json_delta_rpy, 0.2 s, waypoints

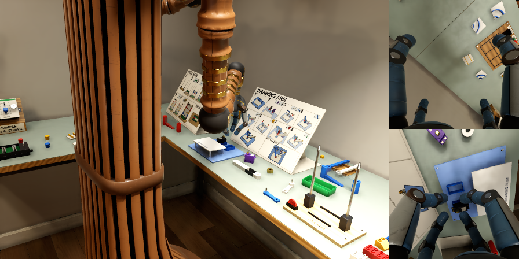R 489 93 97, 0 2 -100, -44 90 2, 42, tips 0 -31 178, 30 0 178, 0 30 178, -31 0 177. L 241 724 261, 0 0 -100, 0 -100 0, 195, tips 0 110 179, 110 0 179, 0 -110 179, -110 0 179. Base. Camera -524 -964 652, 57 74 -36, 80 -59 4

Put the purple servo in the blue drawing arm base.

{"right": {"position": {"x": -4.5, "y": -57.6, "z": 2.4}, "rotation": {"roll": -0.5, "pitch": 0.0, "yaw": -16.5}, "grip": 0.23, "thumb": {"thumb_x": 0.0, "thumb_y": -1.0, "thumb_z": 0.5}, "index": {"index_x": 2.0, "index_y": 0.0, "index_z": 1.0}, "middle": {"middle_x": 0.0, "middle_y": 2.0, "middle_z": 1.0}, "ring": {"ring_x": -1.0, "ring_y": 0.0, "ring_z": 1.0}}, "left": {"position": {"x": -0.1, "y": -0.9, "z": 0.8}, "rotation": {"roll": 0.1, "pitch": -0.1, "yaw": 0.0}}, "base": {"forward": 0.0, "left": 0.1, "turn_left": 0.0}}
